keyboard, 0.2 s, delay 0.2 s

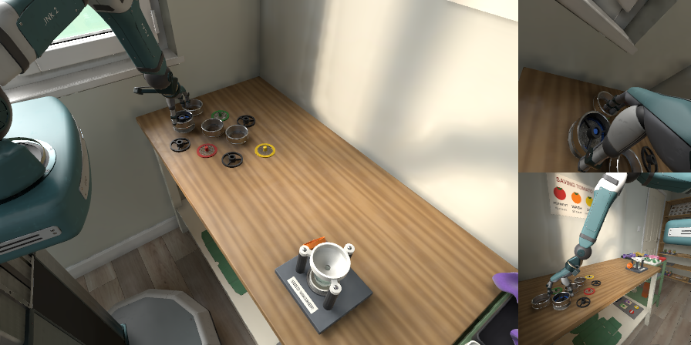R -284 648 921, 0 100 0, 16 0 99, 94, tips 15 -8 124, 21 100 125, 4 101 125. Camera 718, 0 72 69, 100 0 0

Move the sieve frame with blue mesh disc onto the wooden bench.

> f10 x8 middle 0 -1 0
